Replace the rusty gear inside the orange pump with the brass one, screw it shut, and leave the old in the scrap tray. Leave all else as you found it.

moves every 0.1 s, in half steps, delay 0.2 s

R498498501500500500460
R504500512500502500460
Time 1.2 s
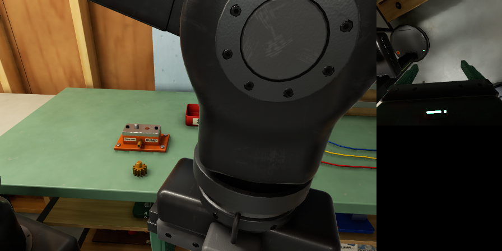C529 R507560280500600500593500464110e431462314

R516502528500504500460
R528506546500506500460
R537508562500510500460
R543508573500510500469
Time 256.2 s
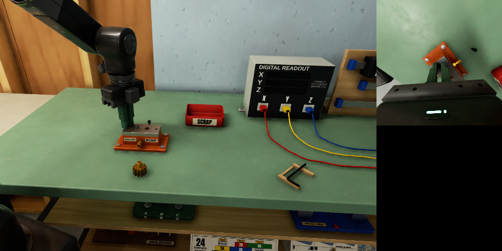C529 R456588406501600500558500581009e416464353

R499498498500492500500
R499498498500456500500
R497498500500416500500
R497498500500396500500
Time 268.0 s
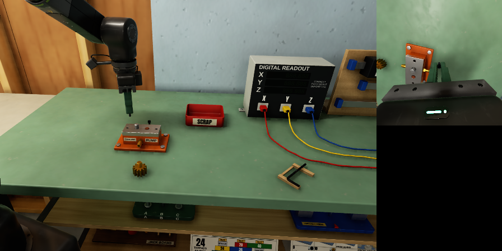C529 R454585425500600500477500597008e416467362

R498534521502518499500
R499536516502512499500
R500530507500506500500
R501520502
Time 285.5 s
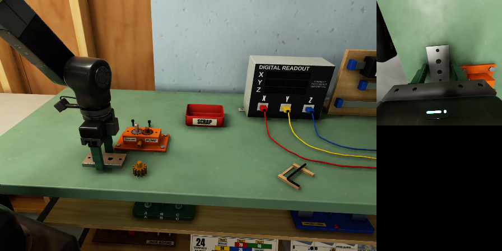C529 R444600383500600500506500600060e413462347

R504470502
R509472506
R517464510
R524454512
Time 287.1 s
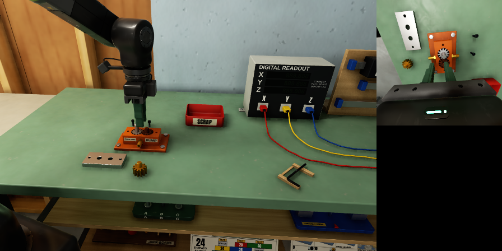C529 R468583403500600499506501600024e419464350

R502508503
hold
R499500498
hold
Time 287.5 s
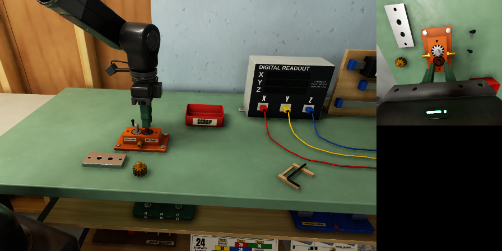C529 R470585406500600500506500600024e422466355

hold
R499502498
R496504498
R496508498502498499500
R499510498
R499512498
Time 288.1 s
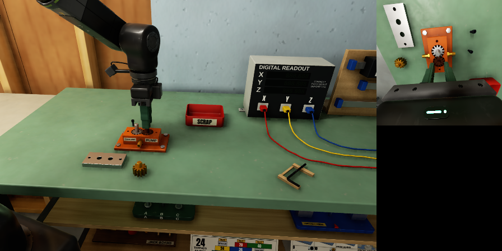C529 R470586406500600500506500600024e422466355

R499512498
R499512498
R499510498
R499508498
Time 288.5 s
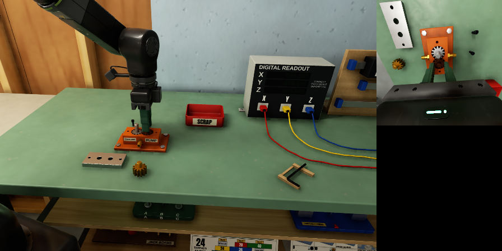C529 R470589406501600500505500600024e423466356

R498506497
hold
R499500498
hold
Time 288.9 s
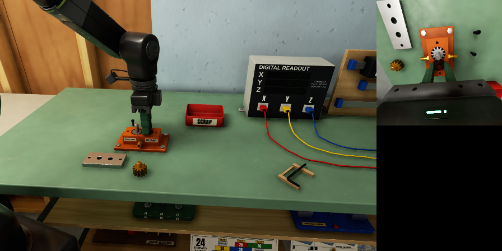C529 R470591406501600500505500600024e424467358

hold
R500498500500502500476
hold
hold
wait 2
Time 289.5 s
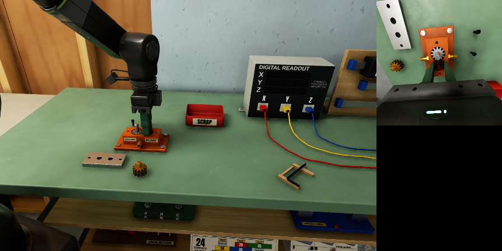C529 R470591406501600500506500600024e424467358

R500500500
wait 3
R499498498
R499496498
R499492498
R500490500
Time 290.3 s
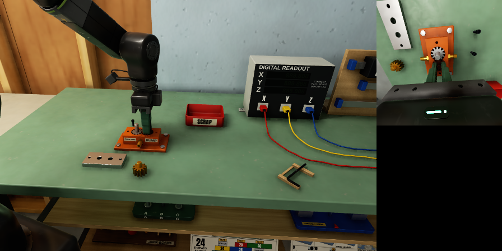C529 R470591406501600500506500600011e424467358

R500488500
R500488497
R500488497
R499488498
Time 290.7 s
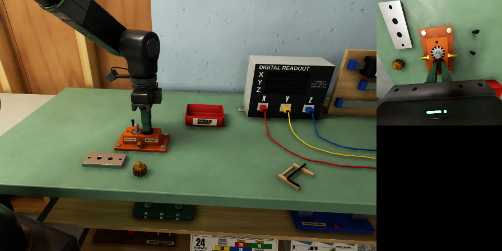C529 R470589406501600500506500600011e423467357

R499486498500500500500
R499488498
R497488500
R497488500
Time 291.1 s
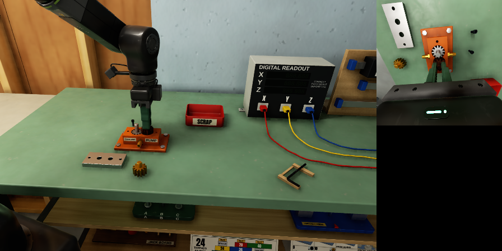C529 R470587406500600500506500600011e422466355

R499488498
R499490498
R500492500
R500492500
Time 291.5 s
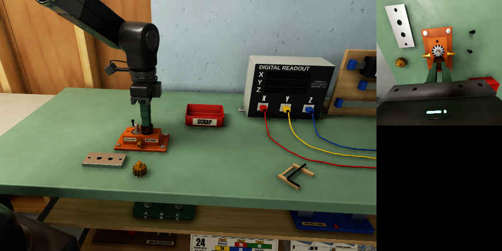C529 R470584406500600500506500600011e422465354

hold
hold
R499498498
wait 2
R503486500
R509476506500502500500
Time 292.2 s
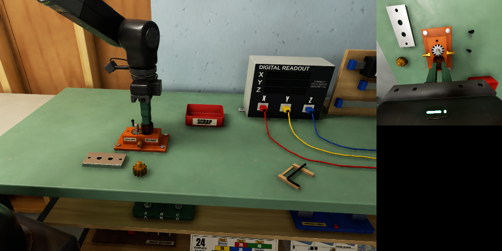C529 R470583406500600500506500600011e421465354

R520474518500506500500
R532480531500510500500
R542488541500512500500
R547494545500514500500
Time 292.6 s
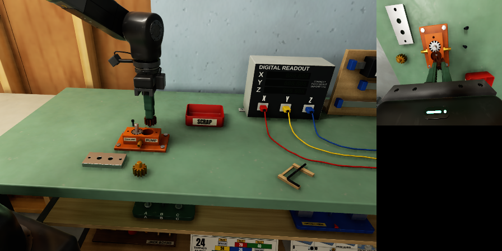C529 R473579409500600500509500600011e422465353

R550498545500514500500
R550498545502514499500
R549496544502514499500
R548494542500514500500
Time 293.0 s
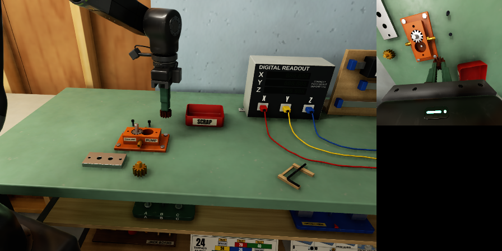C529 R484578419500600500520500598011e428470361

R548496542500514500500
R548498542502514499500
R548498542502514499500
R548498542499514498500
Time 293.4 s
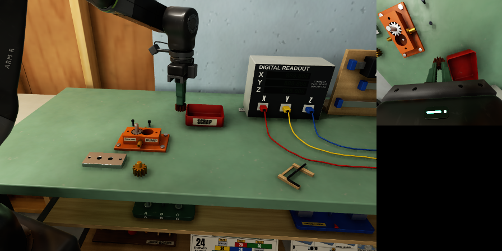C529 R495578428500600500530500595011e436476369

R548500542499512498500
R547504540500510500500
R539516533502508499500
R530532528502506499500
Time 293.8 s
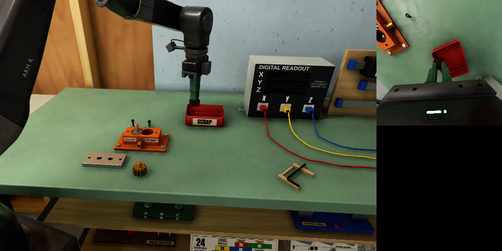C529 R506578438500600499539501592011e443484378

R517546517
R509554509
R501544502
R496530498
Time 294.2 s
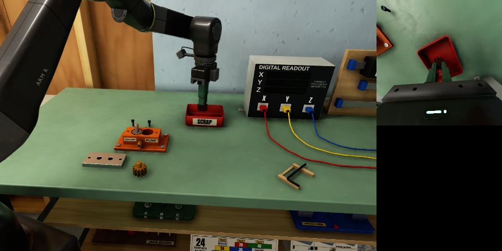C529 R513586443500600500543500590011e449492384

R496512498
hold
hold
hold
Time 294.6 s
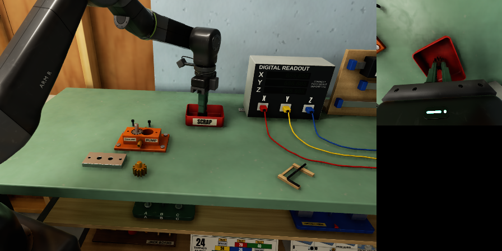C529 R513592443500600500543500590011e450494386

R499500498
R499502498
R499502498
R496502498
R496504498
R497504500
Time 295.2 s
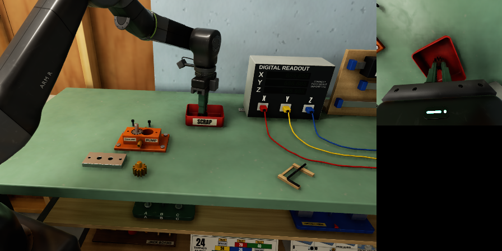C529 R513593443500600500543500590011e450495386

R499502498
R499502498
R499502498
R497502500
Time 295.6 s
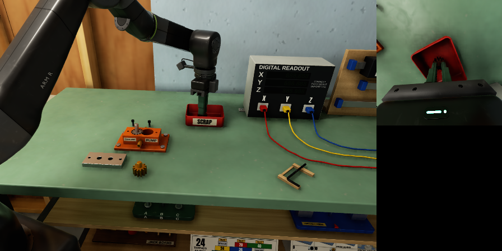C529 R513594443500600500543500590011e451495386

R497504500
R497506500
R499498498
hold
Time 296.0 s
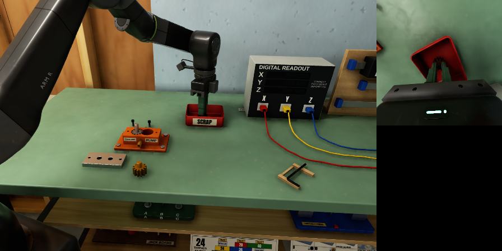C529 R513595443501600500543500590011e451495387

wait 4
R497498500500500500514
R497498500500500500513
hold
hold
hold
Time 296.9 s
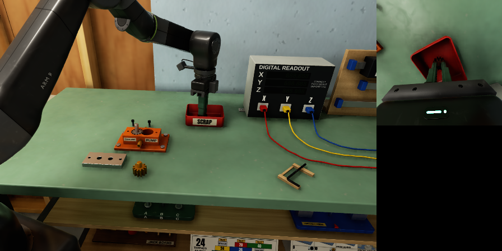C529 R513595443501600500543500590011e451495387

hold
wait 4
R499482498
R498464497
R496448491
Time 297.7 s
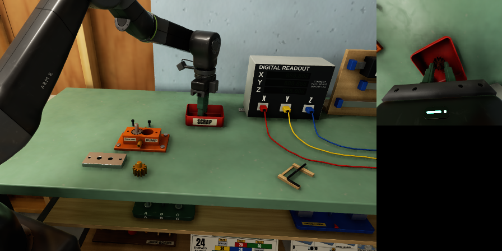C529 R513595443500600500543500590024e451495387

R491444484
R483452466500502500500
R474468450
R468478439500504500500
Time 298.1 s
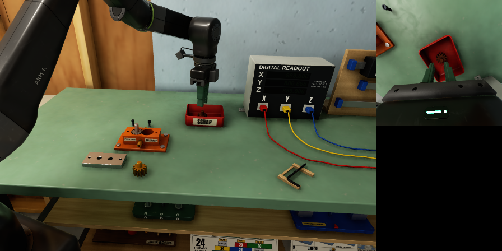C529 R511584441501600500543500590024e448491383

R463486435
R461490432498502501500
R460494435
R460500435
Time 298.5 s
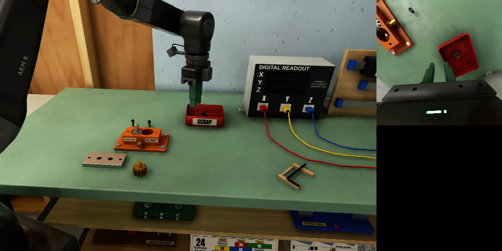C529 R504580428501600500545500589024e443481374

R459504433
R456504433
R456502433
R458500434
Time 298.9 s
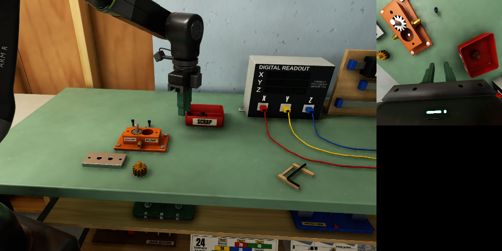C529 R496580413500600500545500589024e436473364

R459502436
R458502434
R458500434
R458500434
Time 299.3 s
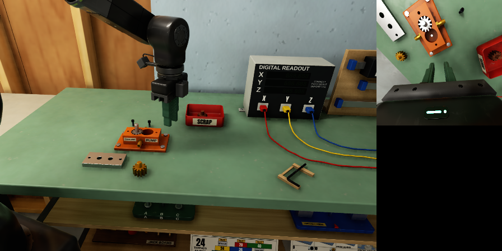C529 R487581399500600500545500589024e429467354

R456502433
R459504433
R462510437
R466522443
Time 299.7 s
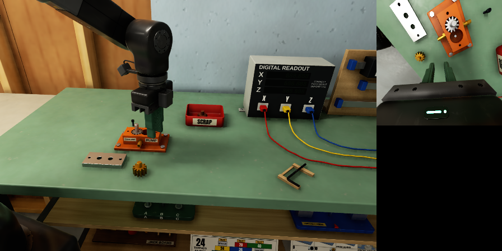C529 R477582385500600500545500589024e422463344

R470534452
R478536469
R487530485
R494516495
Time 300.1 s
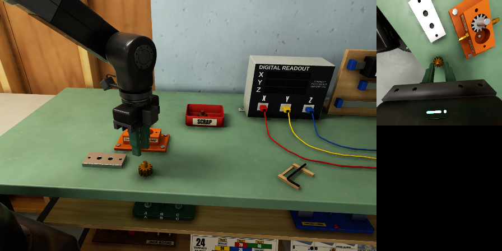C529 R470587373500600500545500589024e418461338

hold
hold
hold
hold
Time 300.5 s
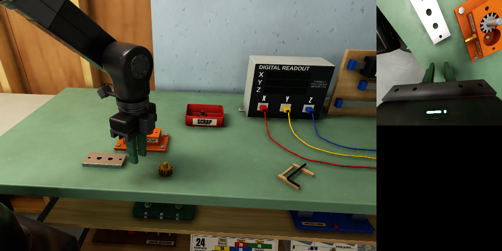C529 R469590372500600499545501589024e419461340

hold
R500500500
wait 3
R510500500500502500500
R523500498
R538498497500502500500
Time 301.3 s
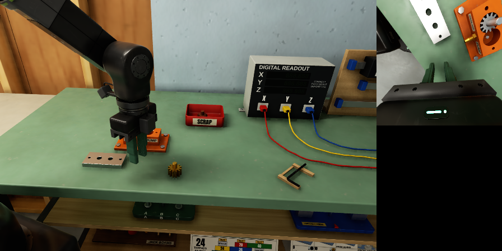C529 R470591372500600499545501589024e419461340

R549498496502504499500
R553498499502504499500
R554496500500504500500
R552498500499504498500
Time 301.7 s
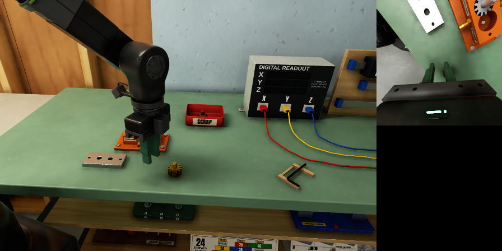C529 R479590372500600500547500588024e423462341

R548502498
R533506498502502499500
R519510499
R507506500
